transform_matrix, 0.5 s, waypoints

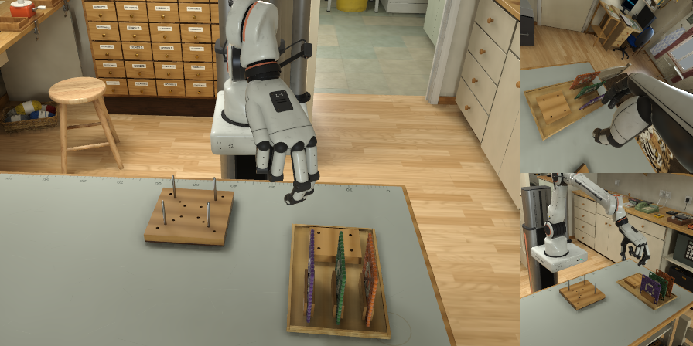R 671 83 219, -3 -7 -100, 89 45 -6, 66, tips 21 23 177, 34 110 178, 9 110 178, -14 57 94, -30 55 85. Base. Camera 1461 37 772, -83 0 -56, 0 100 1
matrix: -0.457 0.889 -0.026 0.671 0.888 0.455 -0.069 0.083 -0.050 -0.055 -0.997 0.219; gripper: 0.066; thumb: 0.021 0.023 0.177; index: 0.034 0.110 0.178; middle: 0.009 0.110 0.178; ring: -0.014 0.057 0.094; little: -0.030 0.055 0.085
base: 0.000 0.000 0.000

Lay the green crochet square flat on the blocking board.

matrix: -0.698 0.715 0.021 0.705 0.714 0.698 -0.055 0.115 -0.055 -0.023 -0.998 0.218; gripper: 0.044; thumb: 0.022 0.038 0.175; index: 0.033 0.099 0.177; middle: 0.009 0.099 0.176; ring: -0.014 0.057 0.091; little: -0.030 0.056 0.083
